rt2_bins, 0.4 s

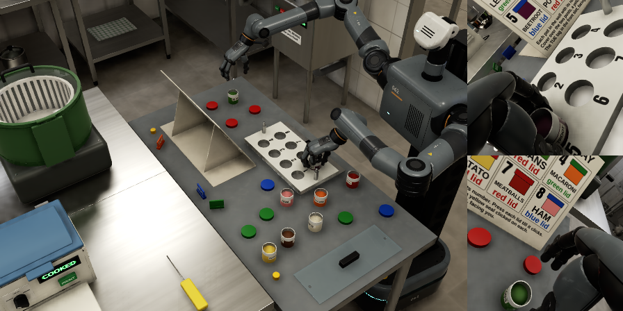R 497 -604 143, 0 0 -100, 100 0 0, 70, tips 17 3 124, 28 90 124, 6 90 125, -13 40 67. L 429 -84 44, 5 -2 -100, -94 34 -6, 38, tips 17 -18 124, 26 -73 125, 6 -72 124, -14 -43 57. Base. Camera 1240 1019 1349, -29 -67 -68, -90 43 -3

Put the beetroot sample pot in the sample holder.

0 128 128 128 128 128 128 69 128 128 128 128 128 128 128 128 128 128 128 128 128 128 128 128 128 128 143 127 137 129 128 122 129 128 122 129 128 128 128 128 128 128
